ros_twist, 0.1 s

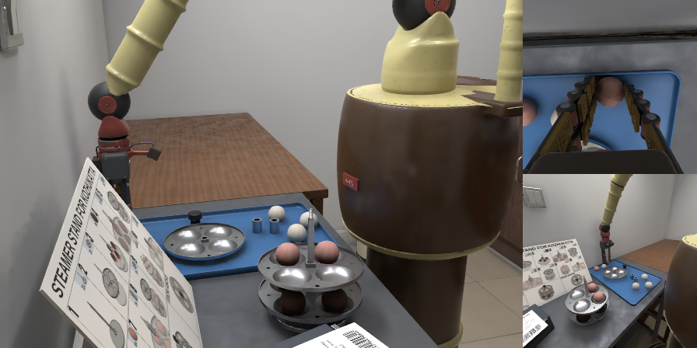R 683 -147 38, 0 0 -100, -18 -98 0, 38. Camera 799 912 490, -37 -88 -31, -92 39 -2

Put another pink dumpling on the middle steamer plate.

twist: {linear: {x: -0.009, y: 0.003, z: 0.052}, angular: {x: 0.00, y: 0.00, z: 0.00}}
gripper: {position: 0.034}
